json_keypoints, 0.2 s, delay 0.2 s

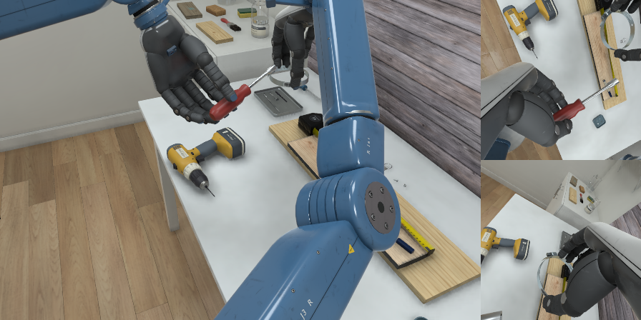R 966 -163 379, -1 1 -100, 83 56 -1, 89, tips 21 13 177, 29 123 178, 6 123 178, -17 116 173, -39 118 155. L 729 -104 413, -26 -86 -44, -42 -30 85, 23, tips 22 -46 175, 30 -90 178, 6 -90 177, -18 -90 174, -40 -89 155. Camera 130 -368 787, 72 28 -63, 37 -93 0
{"right": {"points": [967.6, -163.2, 498.9, 921.2, -192.8, 379.3, 1011.5, -132.2, 378.6], "thumb": [21.3, 13.0, 176.6], "index": [29.5, 122.7, 177.9], "middle": [5.8, 123.3, 177.9], "ring": [-17.5, 115.8, 172.6], "little": [-38.9, 117.9, 154.9]}, "left": {"points": [759.4, -0.7, 465.6, 719.5, -110.8, 431.8, 737.7, -97.7, 395.0], "thumb": [22.2, -45.6, 175.1], "index": [29.6, -89.7, 177.6], "middle": [5.8, -90.1, 177.0], "ring": [-17.9, -89.5, 174.4], "little": [-39.6, -89.0, 155.1]}}

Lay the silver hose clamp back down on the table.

{"right": {"points": [974.9, -151.7, 415.2, 928.9, -158.2, 294.9, 1022.1, -144.7, 295.4], "thumb": [23.0, 50.7, 170.8], "index": [28.0, 97.9, 176.0], "middle": [6.5, 108.4, 175.8], "ring": [-17.5, 115.7, 172.6]}, "left": {"points": [763.2, 27.0, 432.0, 687.6, -47.7, 374.5, 708.8, -49.6, 356.1], "thumb": [25.2, -78.1, 162.2], "index": [28.9, -68.0, 170.2], "middle": [6.3, -83.8, 174.9], "ring": [-17.5, -87.3, 173.9]}}
